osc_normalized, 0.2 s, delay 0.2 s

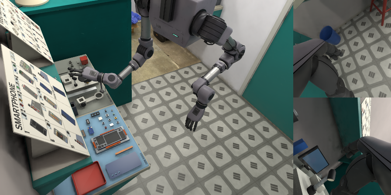R 469 -355 959, 33 -80 -49, 55 -26 79, 96, tips 15 -12 123, 26 106 124, 5 106 125, -11 40 66, -27 38 59. L 82 305 826, -33 10 -94, -94 8 34, 96, tips 15 12 123, 26 -105 124, 5 -106 125, -16 -106 122, -40 -102 103. Base. Camera 870 627 1857, -49 -47 -73, -72 69 5

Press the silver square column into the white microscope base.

[-0.036, -0.080, 0.077, 0.066, -0.116, -0.078, -0.64, 0.001, 0.040, 0.003, -0.004, -0.042, 0.000, 0.000, -0.042, -0.003, 0.000, 0.000, 0.000, 0.000, 0.000, 0.000, 0.000, 0.000, 0.000, 0.000, 0.000, 0.000, -1.00, 0.000, 0.000, 0.000, 0.000, 0.000, 0.000, 0.000, 0.000, 0.000, 0.000, 0.000, 0.000, 0.000, 0.000, 0.000, 0.000, 0.000, 0.000]
